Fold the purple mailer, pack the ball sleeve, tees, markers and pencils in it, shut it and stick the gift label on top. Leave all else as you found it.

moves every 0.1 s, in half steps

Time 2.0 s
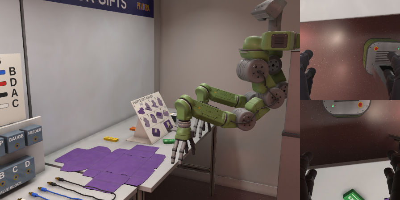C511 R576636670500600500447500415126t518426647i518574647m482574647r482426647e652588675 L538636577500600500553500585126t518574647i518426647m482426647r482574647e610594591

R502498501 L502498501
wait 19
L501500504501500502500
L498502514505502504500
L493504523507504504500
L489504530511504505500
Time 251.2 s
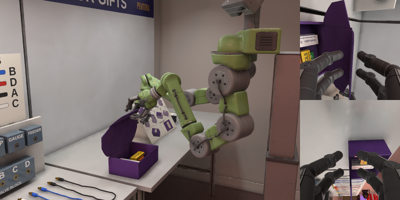C511 R483616661482587455592498461024t518480647i518520647m482520646r482480647e553578643 L475585587432564535440424523024t518520647i518480647m482480646r482520647e552603528

L450530395502512451500
L444540400501512446500
L441552410500512444500
L436562419500512444500
L434568428502512444500
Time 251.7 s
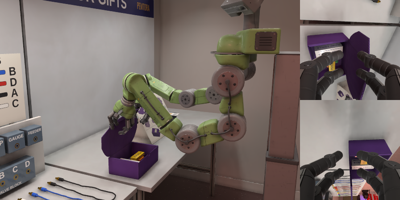C511 R482616661482588455592498461024t518480647i518520647m482520646r482480647e553578643 L461598562474587542414460530024t518520647i518480647m482480646r482520647e534593520

L424570453501512446500
L418568480502512451500
L421558508502510459500
L431546521499506468500
L461526518498502485500
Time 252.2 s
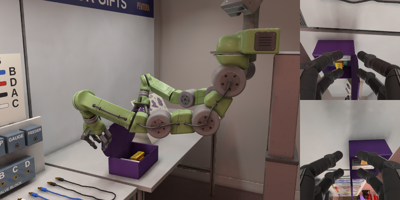C511 R482616661482588455592498461024t518480647i518520647m482520646r482480647e553578643 L444614557515588546408496539024t518520647i518480647m482480646r482520647e506577519

L491508510499500498500
hold
L506498500
hold
hold
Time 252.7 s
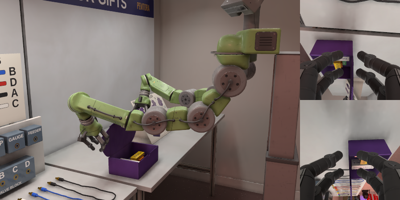C511 R482615661482588455592498461024t518480647i518520647m482520646r482480647e553578643 L441616559519587545408500539024t518520647i518480647m482480646r482520647e504576519

hold
L501500502
hold
L504498499
hold
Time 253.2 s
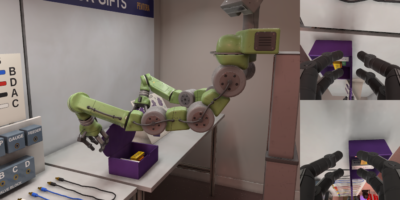C511 R482616661482588455592498461024t518480647i518520647m482520646r482480647e553578643 L440616559519587545408500539024t518520647i518480647m482480646r482520647e504576520

hold
R497498482499500502500 L506498514
R489498467501500504500 L511498533501500502500
R484498456503502505500 L517496547503502505500
R483496451503502505500 L519496549
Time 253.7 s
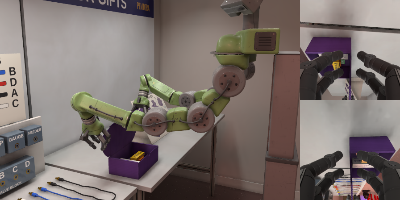C511 R480616656481587456592500461024t518480647i518520647m482520646r482480647e553581640 L441616564518587545408499539024t518520647i518480647m482480646r482520647e505578522

R485498454503500505500 L517496547501500504500
R487498461501500504500t500504500i500497500m500498500r500503500 L515496540501500502500t500497500i500503500m500502500r500497500
R494498477t500506500i500495500m500495500r500506500 L510498524t500495500i500505500m500504500r500495500
R500498492499500502500t500506500i500495500 Lt500495500i500505500r500495500
Rt500506500i500495500m500495500r500506500 Lt500495500i500505500m500504500r500495500
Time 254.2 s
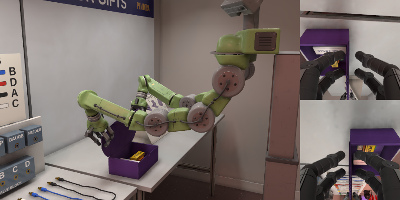C511 R477616647477587457592504460015t518485647i518516647m482517646r482484647e553585635 L444616574517587546409496540016t518516647i518484647m482483646r482516647e507579526

R502498499t500506500i500495500m500495500r500506500 Lt500495500i500505500m500504500r500495500
Rt500506500i500495500m500495500r500506500 Lt500495500i500505500m500504500r500495500
Rt500506500i500495500m500495500r500506500 Lt500495500i500505500m500504500r500495500
Rt500505500i500495500m500495500r500506500 Lt500495500i500505500m500504500r500495500
Ri500495500m500495500r500505499 Lt500495500i500506500m500504500r500495500
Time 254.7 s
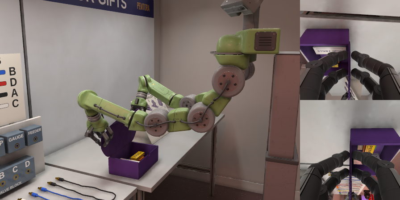C511 R476616647477587457592504460002t518493647i518510647m482511647r482491647e553585635 L444616574517587546408496540004t518509647i518489647m482488646r482510647e507579526

Rt500501499i500499499m500495500r500501499 Lt500496500i500503500m500504500r500495500
Rt500503498i500497498m500498499r500504498 Lt500500499i500501499m500504500
Rt500507497i500491496m500493497r500510496 Lt500497498i500506497m500502499r500496498
Rt500511495i500486494m500489494r500515493 Lt500493497i500512495m500508496r500491495
Rt500512495i500483493m500486493r500517492 Lt500489496i500517493m500513494r500486493
Rm500485493 Lt500489495i500517492m500514493r500485492
Rm500486493 Lr500486493
R504498499500502500500 L502498499501498502500
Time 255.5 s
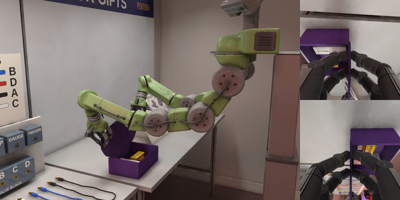C511 R476616647477587457592504460000t518495647i518509647m482508646r482494647e553585635 L444616574517587546408496540000t518506646i518492647m482491646r482506646e507579526

R509498497500516500500 L509498497502484501500
R517498491499532502500 L517498492502468501500
R526498483498554501500 L528498491502446499500
R530500476496572501500 L538498492502428499500
R529500467496584501500 L544498498503416497500
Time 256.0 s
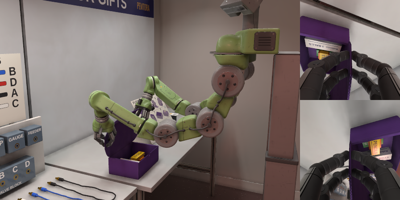C511 R480616645462587468570504429000t518494647i518508647m482508646r482495646e563597629 L448616572498587550400495504000t518507647i518493646m482491646r482505646e519592523

R524500461496590501500 L546500507505410497500
R514500458494594498500 L542500519504406495500
R505500456494594498500 L538498526502406494500
R498500456496590501500 L533498531503410497500
R496502457497584503500 L530500532506416502500
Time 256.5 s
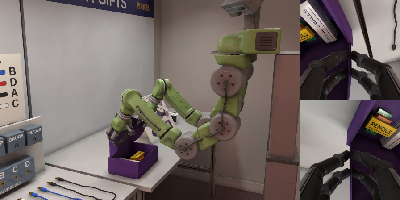C511 R484616636450586504494501400000t519495647i518508647m482508646r482494647e573608613 L457616576463586534431499428000t518507647i518493646m482492646r482506646e538604526

R497502462500572506500 L527502527507428504500
R499504466501558511500 L525504522508444507500i500515493
R507508475505538518500 L524508511511462514500
R516514480510520524500 L527514502512480522500
R526524483516506532500 L531522493515494534500
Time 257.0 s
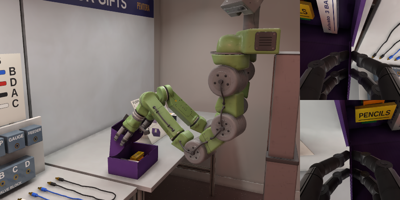C511 R484617630448581528451499413000t518495647i518508647m482508646r482494647e581613604 L462617580444581520469502405000t518506647i518493647m482492646r482506646e550610526

R532530484520500539500 L533528487517500541500
R534536485520496544500 L534534485519504543500
R529540488520494544500t500512494i500485493m500485493r500514493 L529538486518506545500
R526542491521494542500 L524540488518506545500
R521540492522496540500 L520540489517506542500
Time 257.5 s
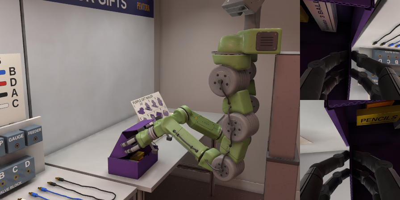C511 R491624627424552539452496412000t518495647i518508647m482508646r482494647e613620601 L469625576420552530468504405000t518506646i518493647m482492646r482506646e574618506

R517536492519496535500 L517536492514504537500
R512532493517494528500t500509496i500488495m500488495r500510496 L514530496510504530500
R507520496510496515500t500503499i500496499m500496499r500504499 L509520498505504518500
R503510497505498506500t500499500i500501500m500501500r500500499
Rt500499500i500501500m500502500r500499500
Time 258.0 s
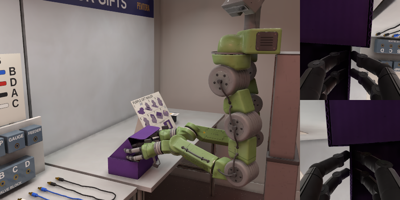C511 R494631625413528541456496410000t518494647i518509647m482509647r482493647e625619601 L472631575411528536464504407000t518506646i518493647m482492646r482506646e581618497

R500502500t500498499i500502499m500502499r500499499
Rt500498500i500502500m500503500r500499500
Rt500493499i500505500m500506500r500495499
Rt500489499i500508500m500509500r500490499
Rt500490499i500506500m500506500r500490499
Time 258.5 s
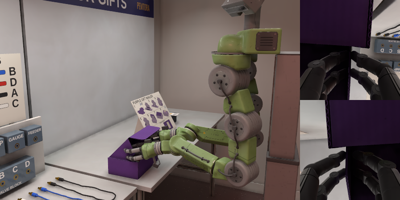C511 R494631625413528541456496410013t518485647i518514647m482514646r482487647e625619601 L472631575411528536464504407000t518506646i518493647m482492646r482506646e581618497

Rt500493499i500503500m500502500r500494500
R504498499t501500500r500499500
R521492492t500503500
R538486484
R548482479502498499500
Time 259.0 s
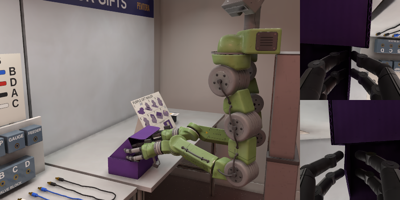C511 R498630624413528541456496410019t519482646i518517647m482517646r482482646e629618602 L472631575411528536463504407000t518506646i518493647m482492646r482506646e581618497

R549482481504494493500t500497500i500504500m500504500r500497500
R540484499513484477500
R526486516524472461500 Lt500489495i500514494r500485493
R515486525530466455500
R511486526531464453500
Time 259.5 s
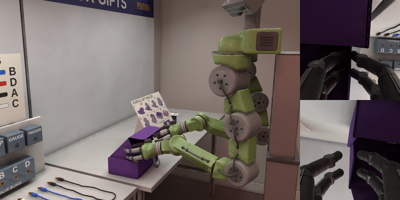C511 R507626624415543531475519405025t519479646i518521647m482520646r482480646e635616598 L472631575411528536463503407000t518506646i518493647m482492646r482506646e581618497

R509486528532460449500
R509486528535458446500
R506488521527468458500
R505494512513486479500
hold
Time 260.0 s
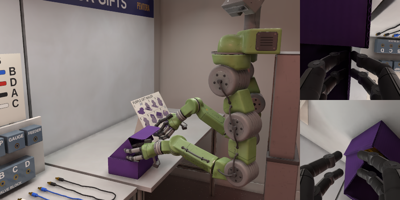C511 R509624630428566522513544411026t519479646i518521647m482521646r482479646e621617597 L472631575411528536463503407000t518506646i518492647m482492646r482506646e581618497

hold
hold
hold
hold
R499500504
hold
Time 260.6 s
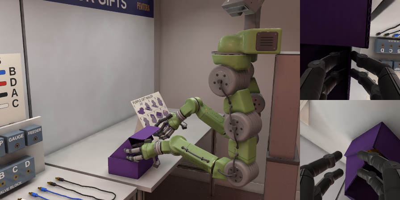C511 R509624630428566522513544411026t519479646i518521647m482521646r482479646e620618597 L472631575411528536463503407000t518506646i518492647m482492646r482506646e581618497

hold
hold
R503488511515482477500
R504472522528466456500t500497500i500503500m500503500r500497500
R497438524529462450500t500491500i500509500m500509500r500491500
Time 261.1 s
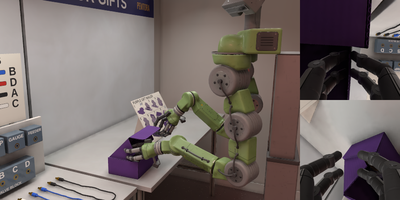C511 R510621633439576521536550421028t519478646i518522647m482522646r482478646e611617600 L472631575411528536463503407000t518506646i518492647m482492646r482506646e581618497

R490408514524464453500t500490500i500510500m500510500r500490500 Lt500491496i500511496m500510496r500489495
R477398493519464458500 Lt500497499i500504499m500503499r500496499
R462404472515462463500 Lt500501500i500499500m500499500r500501500
R446428442512460466500e418394501 Lt500501500i500499500r500501500e500502500
R437458417507462471500e442398485 Lt500502500i500498500m500498500r500502500e500504500
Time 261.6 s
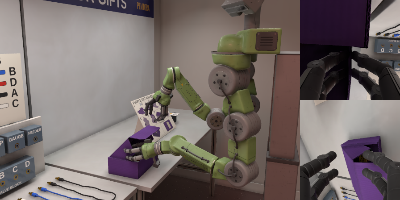C511 R502600628459589518572544446046t519469646i518531647m482531646r482469646e582598606 L472631575411528536463503407001t518508647i518491647m482490646r482507647e581618497

R437492404504468478500e457426475 Lt500502500i500497500m500498500r500502500e500504500
R444514406503476484500e464460473 L504498499t500506500i500494500m500494500r500507500e500504500
R462528432502486492500e475492480 L521492492t500509499i500493499m500493500r500509499e511496484
R480534461501492498500 L541486483t500508498m500495500e522488469
R495524482 L553482476496502501500t500504500r500504500
